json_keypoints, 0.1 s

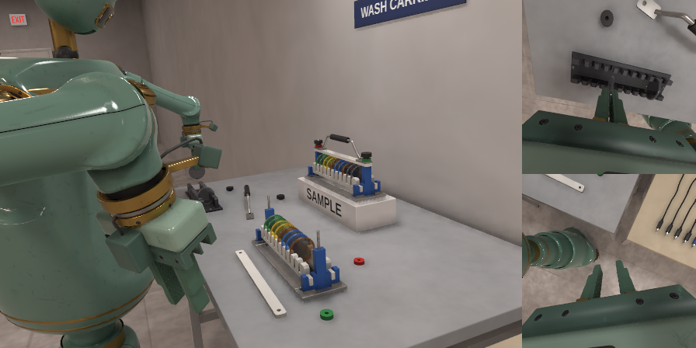R 329 -317 202, 14 27 -95, 88 -48 0, 26. L 76 689 123, 0 0 -100, 43 -90 0, 4. Base. Camera 466 -705 434, -11 96 -24, 99 9 -8
{"right": {"points": [311.3, -349.1, 316.7, 308.5, -306.2, 202.4, 348.6, -328.0, 202.3]}, "left": {"points": [75.9, 689.2, 243.5, 81.2, 678.3, 123.5, 71.0, 699.8, 123.5]}, "base": [0.0, 0.0, 0.000]}

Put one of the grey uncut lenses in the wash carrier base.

{"right": {"points": [311.6, -349.2, 316.6, 308.7, -306.3, 202.3, 348.8, -328.1, 202.2]}, "left": {"points": [89.1, 668.1, 247.1, 92.7, 658.4, 127.2, 85.9, 677.2, 127.1]}}
